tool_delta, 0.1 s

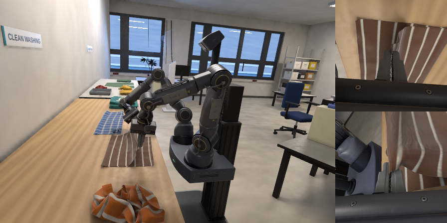R -166 430 1130, 51 40 -76, -74 65 -16, 2. L -103 402 812, -15 97 19, -97 -11 -20, 2. Base. Camera 1318, 2 28 96, 100 -7 0

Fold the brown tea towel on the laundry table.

R491499507499499500498 L502491509502501499498
